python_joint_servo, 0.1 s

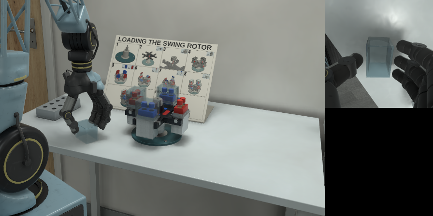R joints -10 4 21 137 -4 39 39, 414 203 55, 3 0 -100, 100 -9 3, 56, tips 0 -41 176, 30 39 178, 0 39 178, -30 39 178. Torso joints 322. Base. Camera -213 -663 514, 70 61 -36, 67 -74 3
arm.servo_j([-0.176, 0.063, 0.366, 2.385, -0.064, 0.676, 0.677])
arm.gripper.move(0.056)
arm.move_thumb(0.000, -0.041, 0.176)
arm.move_index(0.030, 0.039, 0.178)
arm.move_middle(0.000, 0.039, 0.178)
arm.move_ring(-0.030, 0.039, 0.178)
torso.move(0.322)
base.move(0.000, 0.000, 0.000)

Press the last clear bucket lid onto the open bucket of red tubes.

arm.servo_j([-0.176, 0.064, 0.366, 2.387, -0.065, 0.672, 0.678])
arm.gripper.move(0.055)
arm.move_thumb(0.000, -0.040, 0.176)
arm.move_middle(0.000, 0.037, 0.178)
arm.move_ring(-0.030, 0.038, 0.178)
